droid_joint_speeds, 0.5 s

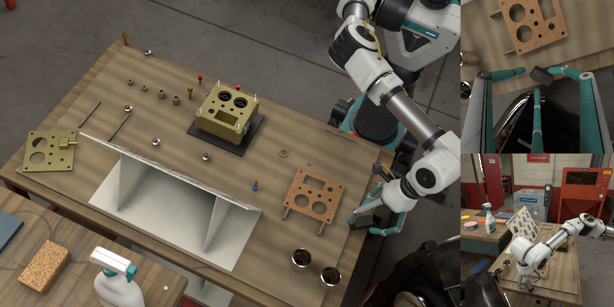R joints 125 -10 -104 60 106 -98 -70, 705 110 59, 5 -27 -96, -73 65 -22, 58, tips 0 -35 200, 31 17 200, -31 18 200. Torso joints 153. Base. Camera 1451 65 1250, -51 -24 -83, -51 86 7

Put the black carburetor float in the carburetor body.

[-0.02, 0.02, -0.05, 0.05, 0.01, 0.06, 0.02, 0.67, 0.000, 0.000, 0.000, 0.000, 0.000, 0.000, 0.000, 0.000, 0.000, 0.001, 0.000, 0.000, 0.000]
